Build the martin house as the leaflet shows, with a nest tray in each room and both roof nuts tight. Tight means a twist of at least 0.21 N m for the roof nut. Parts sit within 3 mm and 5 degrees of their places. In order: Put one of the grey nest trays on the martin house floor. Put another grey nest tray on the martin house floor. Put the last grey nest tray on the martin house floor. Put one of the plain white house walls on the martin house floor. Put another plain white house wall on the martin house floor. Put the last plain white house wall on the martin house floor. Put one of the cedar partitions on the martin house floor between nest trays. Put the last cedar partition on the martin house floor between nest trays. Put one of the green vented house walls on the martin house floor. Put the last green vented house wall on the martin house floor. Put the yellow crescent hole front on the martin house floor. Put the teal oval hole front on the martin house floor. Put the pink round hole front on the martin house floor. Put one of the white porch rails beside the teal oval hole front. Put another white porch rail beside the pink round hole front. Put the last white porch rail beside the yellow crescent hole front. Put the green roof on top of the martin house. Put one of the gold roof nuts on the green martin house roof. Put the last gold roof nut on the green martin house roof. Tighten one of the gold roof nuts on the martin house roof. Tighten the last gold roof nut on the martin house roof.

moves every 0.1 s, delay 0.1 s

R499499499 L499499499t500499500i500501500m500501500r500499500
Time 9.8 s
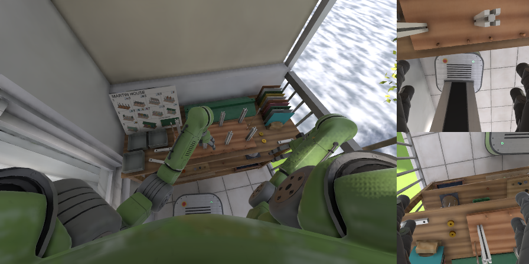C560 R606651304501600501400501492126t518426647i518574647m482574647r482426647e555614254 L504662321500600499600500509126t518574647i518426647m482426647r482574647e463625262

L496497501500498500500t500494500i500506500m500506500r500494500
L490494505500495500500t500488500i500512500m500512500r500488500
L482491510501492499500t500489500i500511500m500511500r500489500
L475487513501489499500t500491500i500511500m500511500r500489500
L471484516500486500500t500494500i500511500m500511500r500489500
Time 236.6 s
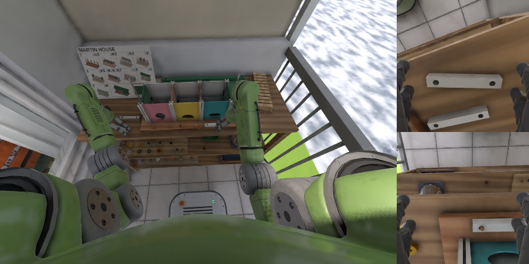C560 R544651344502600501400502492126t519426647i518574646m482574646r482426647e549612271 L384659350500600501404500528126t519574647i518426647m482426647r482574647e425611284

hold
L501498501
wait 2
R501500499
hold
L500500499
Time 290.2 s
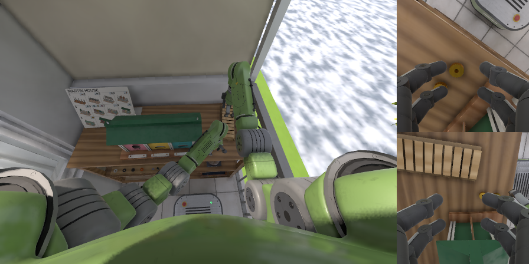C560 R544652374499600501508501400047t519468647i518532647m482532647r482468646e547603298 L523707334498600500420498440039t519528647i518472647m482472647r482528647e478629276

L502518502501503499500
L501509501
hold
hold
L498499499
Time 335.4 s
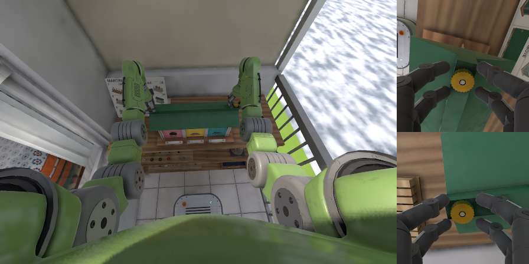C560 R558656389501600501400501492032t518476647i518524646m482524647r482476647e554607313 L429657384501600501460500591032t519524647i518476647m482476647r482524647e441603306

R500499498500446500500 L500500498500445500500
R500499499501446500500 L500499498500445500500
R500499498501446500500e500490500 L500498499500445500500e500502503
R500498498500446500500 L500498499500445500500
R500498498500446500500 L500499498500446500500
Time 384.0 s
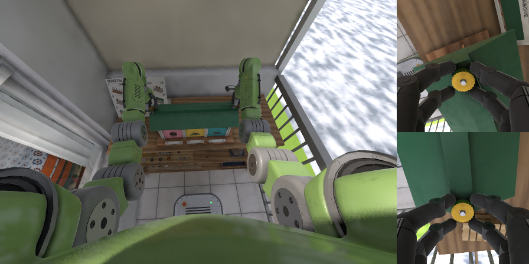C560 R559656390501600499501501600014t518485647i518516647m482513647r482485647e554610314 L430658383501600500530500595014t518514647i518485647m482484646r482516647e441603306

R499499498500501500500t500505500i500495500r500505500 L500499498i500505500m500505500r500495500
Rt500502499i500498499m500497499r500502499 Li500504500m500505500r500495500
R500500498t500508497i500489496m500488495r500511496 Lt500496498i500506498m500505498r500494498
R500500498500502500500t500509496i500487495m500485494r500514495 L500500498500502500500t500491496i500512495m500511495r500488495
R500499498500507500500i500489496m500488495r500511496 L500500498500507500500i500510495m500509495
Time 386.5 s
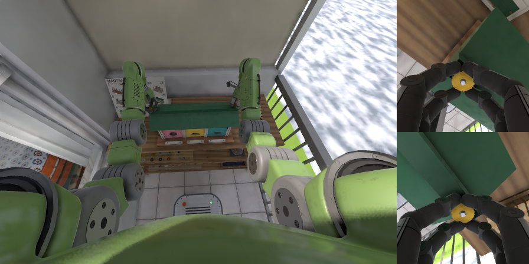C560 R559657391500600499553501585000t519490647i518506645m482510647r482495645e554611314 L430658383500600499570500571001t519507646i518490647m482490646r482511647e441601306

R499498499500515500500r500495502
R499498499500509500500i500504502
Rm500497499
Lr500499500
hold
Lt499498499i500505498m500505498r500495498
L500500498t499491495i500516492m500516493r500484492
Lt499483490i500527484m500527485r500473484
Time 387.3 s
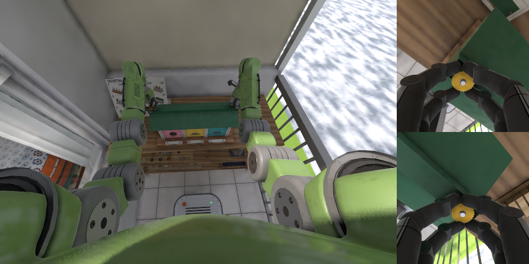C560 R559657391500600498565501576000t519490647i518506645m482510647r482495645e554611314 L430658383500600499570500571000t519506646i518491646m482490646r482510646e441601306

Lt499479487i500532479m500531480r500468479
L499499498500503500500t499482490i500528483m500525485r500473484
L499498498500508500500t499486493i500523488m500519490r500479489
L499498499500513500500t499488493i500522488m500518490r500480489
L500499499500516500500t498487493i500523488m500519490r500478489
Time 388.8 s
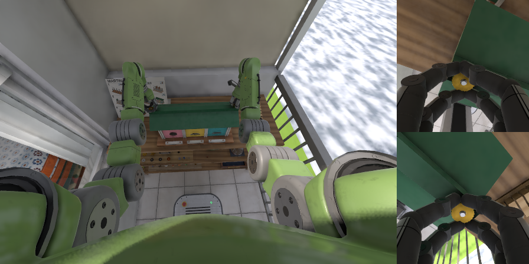C560 R559657391500600498565501576000t519490647i518506645m482510647r482495645e554611314 L430659382501600499591500542000t520501643i518492646m482498643r482507645e440600306

hold
L500498500501503500500i500534479
Lm500525483
hold
L500499500500503500500
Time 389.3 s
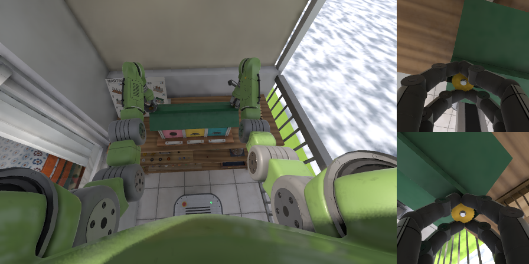C560 R559657391500600498566501575000t519490647i518506645m482510647r482494645e554611314 L430658382501600499596500529000t520500643i518491646m482498643r482507645e440599306

L499499500500509500500
L499499500500514500500
L499499500500517501500t498484490
L500499500500516501500i500535478
L500499500500509500500
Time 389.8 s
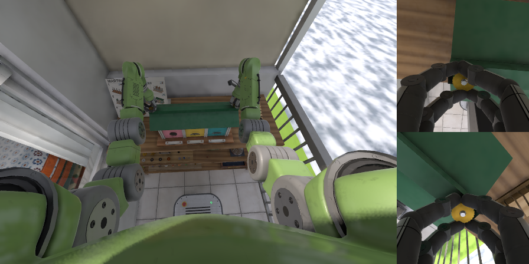C560 R559657391500600499566501575000t519490647i518506645m482510647r482494645e554611314 L429658382500600499599500513000t521499643i518490646m482500643r482509646e440598306

Lr500465478
Li500536478
L500499500500502500500
hold
hold
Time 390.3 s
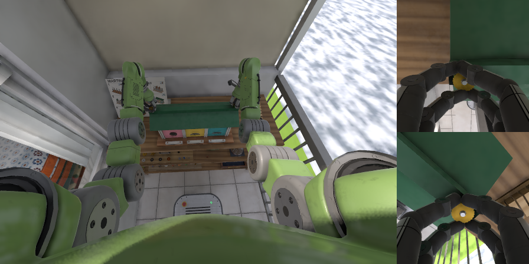C560 R559657391500600499566501575000t519490647i518506645m482510647r482494645e554611314 L429658381500600499600500505000t521498642i518490646m482501642r482509647e440598306

R499498499i500503501m500498500r500497501 Lt497486491i500535479m500521486r500466479
R499497499t500501500i500501500m500499500r500499500 L500498499t498498497i500520489m500507494r500481489
Rt500499500m500501500 Lt498517503i500496498m500484503r500505498
R500497499500502500500t500498500i500502500m500502500r500498500 L501499499t498524504i500482500m500471504r500518500
Rt500497500i500503500m500503500r500497500 L502500499500502500500t498530505i500481501m500469505r500519501
Rt500497500i500504500m500503500r500496500 Lt498525502m500476502r500518501
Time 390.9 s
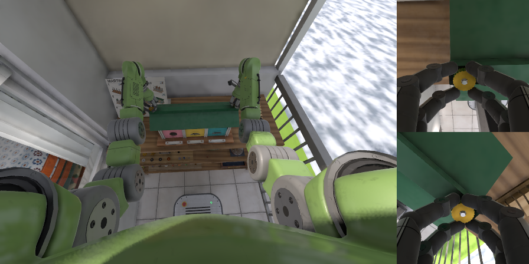C560 R559657391500600498567501575001t519488647i518506645m482511648r482494645e554611314 L430658381500600499600500504027t519521646i518477646m482478646r482523646e441598305

R500497499501501500500t500494500i500511501m500508499r500490501 Lt499510500m500492500r500507500
Rt500489500i500520502m500514499r500481502 L500499497t500501500m500499500
Rt499486499i500528501m500517499r500472501 Lt500497500m500503500r500499500
R499498498500501500500t499489499i500517501m500512500r500477500
Ri500506500m500506500r500492500
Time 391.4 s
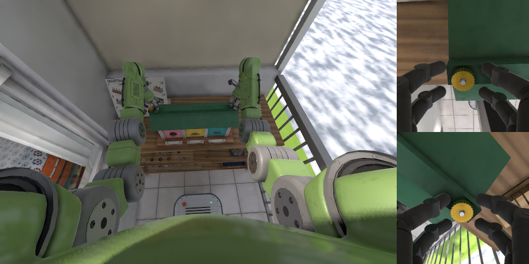C560 R559656391500600499567501574041t518473647i518530646m482528646r482469646e554611314 L430658381500600499600500503042t519530646i518471646m482471646r482530647e441598305

Rr500501500
Ri500498500
hold
hold
R501499497
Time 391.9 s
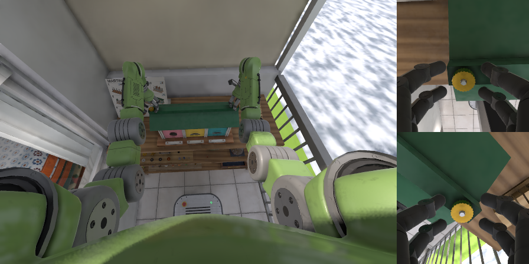C560 R559656391500600499568501574042t518471646i518530646m482529646r482470646e554611314 L430658381500600499600500503042t518530646i518471646m482471646r482529647e441598305

hold
hold
hold
R499491498 L501491498
R499482498t500496500i500503500m500504500r500497500 L501482498t500503500i500496500m500497500r500503500
R501477498t500491500i500509500m500509500r500492500 L500476498t500508500i500491500m500491500r500509500
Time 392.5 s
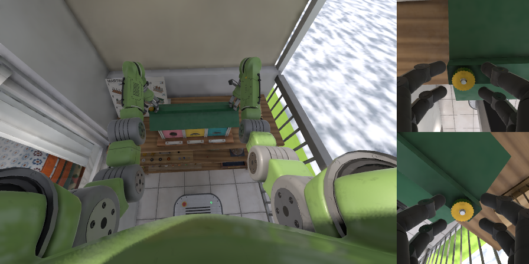C560 R559655390500600499568501574042t518471646i518530646m482529646r482470646e554611314 L430657381500600499600500503042t518530646i518471646m482471646r482529647e441597305

R503476497 L498474496t500508500
R509474494 L491472493
R515473490e504494503 L485471489e493481497
R519473489 L481473486
R522474489 L480475485
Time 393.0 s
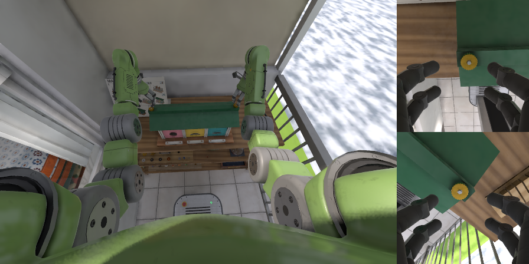C560 R563642389500600499568501574059t518463646i518538646m482538646r482463646e556607315 L426643379500600500600500503059t518538646i518463646m482463646r482538647e439590304

R517480489 L484481488
R511485493 L489487492
R505492497 L494493496
R502497499
hold
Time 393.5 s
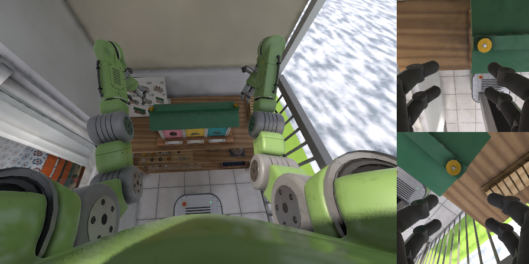C560 R570633386500600499568501574060t518462646i518538646m482538646r482462646e560598313 L419634374500600500600500503059t518538646i518463646m482462646r482538647e436585302

hold
hold
hold
hold
hold
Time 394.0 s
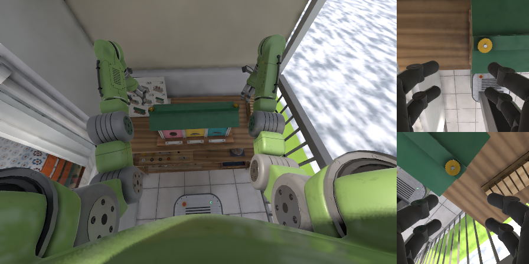C560 R571633386500600499568501574060t518462646i518538646m482538646r482462646e560598313 L419634374500600499600500503059t518538646i518463646m482462646r482538647e436585301

hold
hold
R500499498
hold
hold
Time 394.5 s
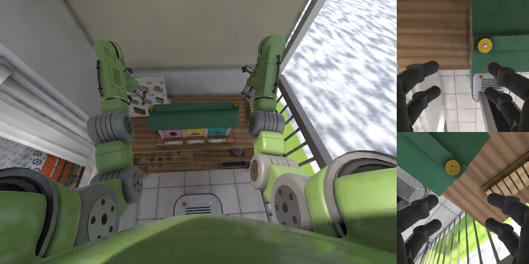C560 R571633386500600499568501574060t518462646i518538646m482538646r482462646e560598313 L419634374500600499600500503059t518538646i518463646m482462646r482538647e436585301

hold
hold
hold
hold
hold
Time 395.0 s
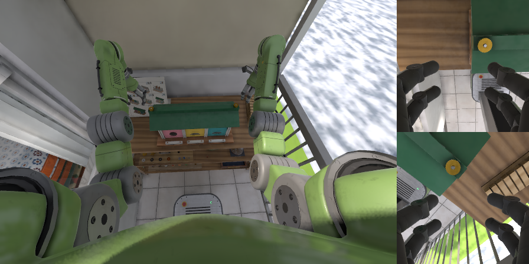C560 R571633386500600499568501574060t518462646i518538646m482538646r482462646e560598313 L419634374500600499600500503059t518538646i518463646m482462646r482538647e436585301

done
